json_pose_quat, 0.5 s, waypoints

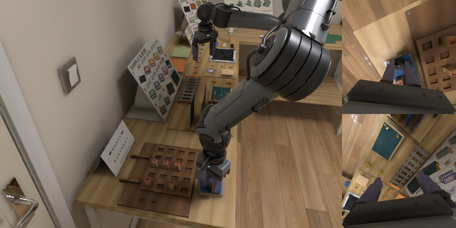R 341 -272 210, 0 0 -100, 71 71 0, 94. L 239 371 38, 0 0 -100, 85 -53 0, 25. Base. Camera 238 953 735, 18 -79 -58, -98 -20 -2
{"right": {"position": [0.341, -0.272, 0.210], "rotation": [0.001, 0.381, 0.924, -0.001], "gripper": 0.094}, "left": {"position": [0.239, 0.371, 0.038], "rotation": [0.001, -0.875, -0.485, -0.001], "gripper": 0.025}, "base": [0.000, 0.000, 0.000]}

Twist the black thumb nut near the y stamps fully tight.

{"right": {"position": [0.340, -0.272, 0.210]}, "left": {"position": [0.238, 0.367, 0.038], "rotation": [0.001, -0.891, -0.454, -0.001], "gripper": 0.000}}
